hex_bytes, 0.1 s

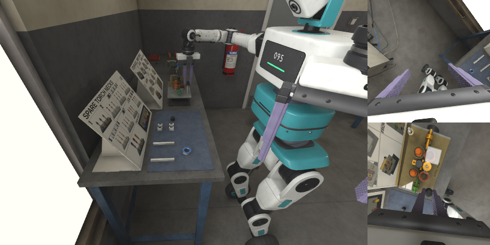R 27 395 968, 0 100 0, 98 0 21, 22. L 206 219 173, 0 100 0, -84 0 55, 128. Base. Camera 542, 0 59 81, 100 -1 0

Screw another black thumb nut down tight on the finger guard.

800800800801800A62E42800800800800800800000800800800
